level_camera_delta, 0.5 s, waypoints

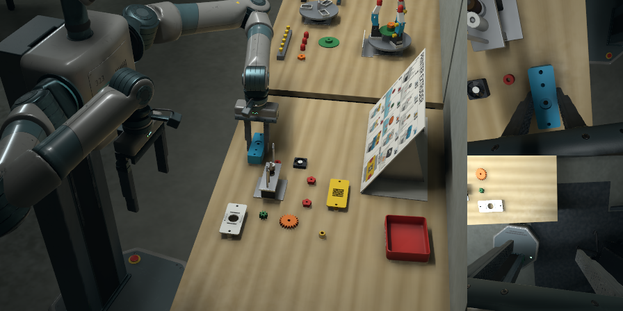R -236 970 1105, 0 100 0, -40 0 -92, 128. L 15 1305 1654, 0 100 0, -98 0 22, 43. Base. Camera 1333, -3 63 78, 100 5 0

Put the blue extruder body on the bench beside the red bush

R500500500500500500500 L500510500500500500488 B500500500
